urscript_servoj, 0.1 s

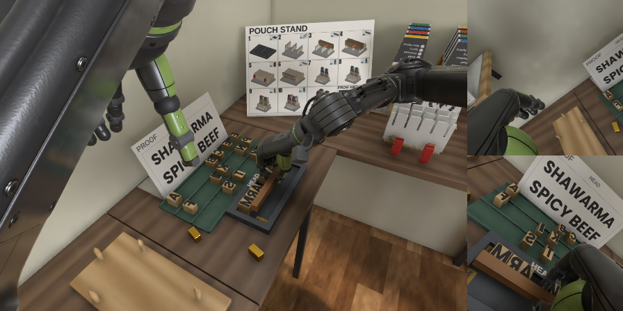R joints 55 52 -68 130 34 -86 71, 428 -170 54, 0 -1 -100, 100 0 0, 3, tips 15 35 124, 16 61 124, 7 45 62, -10 42 56, -22 41 51. L joints 98 32 -56 111 72 -114 67, 448 116 352, 0 0 -100, -100 0 0, 96, tips 15 12 123, 21 -106 124, 4 -106 125, -13 -107 122, -28 -104 102. Torso joints 356. Base. Camera 240 256 514, 44 -63 -64, -85 -52 -7
servoj([0.9539, 0.8990, -1.1944, 2.2648, 0.5871, -1.5055, 1.2427]) # right
rq_move(247) # right
set_thumb([0.015, 0.035, 0.124]) # right
set_index([0.016, 0.061, 0.124]) # right
set_middle([0.007, 0.045, 0.062]) # right
set_ring([-0.010, 0.042, 0.056]) # right
set_little([-0.022, 0.041, 0.051]) # right
servoj([1.7125, 0.5563, -0.9706, 1.9301, 1.2541, -1.9943, 1.1753]) # left
rq_move(0) # left
set_thumb([0.015, 0.012, 0.123]) # left
set_index([0.021, -0.106, 0.124]) # left
set_middle([0.004, -0.106, 0.125]) # left
set_ring([-0.013, -0.107, 0.122]) # left
set_little([-0.028, -0.104, 0.102]) # left
set_torso([0.356])
set_base([0.000, 0.000, 0.0000])

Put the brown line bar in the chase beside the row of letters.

servoj([0.9456, 0.8792, -1.2102, 2.2579, 0.5508, -1.5309, 1.2596]) # right
rq_move(255) # right
set_thumb([0.016, 0.046, 0.120]) # right
set_index([0.018, 0.049, 0.120]) # right
set_little([-0.021, 0.041, 0.052]) # right
set_base([0.000, 0.000, 0.0002])
